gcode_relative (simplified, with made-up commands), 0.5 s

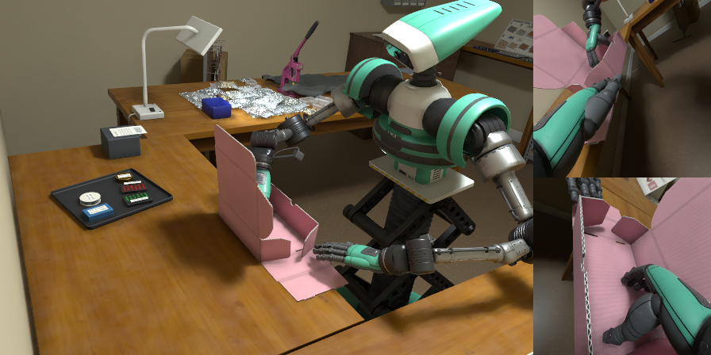R 544 -29 836, 2 1 -100, 55 84 2, 88, tips 15 -5 124, 21 98 125, 4 99 125, -13 99 122, -28 98 106. L 442 257 810, 10 -26 -96, -33 90 -28, 30, tips 55 -104 74, 27 -144 97, 4 -153 102, -17 -145 97, -40 -123 85. Base. Camera 1093 914 1525, -45 -77 -46, -88 47 8

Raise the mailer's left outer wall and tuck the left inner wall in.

T1 G91 G1 X0.0 Y0.0 Z0.0 A0.0 B0.0 C0.0 S91.4
T2 G91 G1 X56.0 Y-23.3 Z-1.5 A-0.2 B-0.2 C-10.8 S29.9
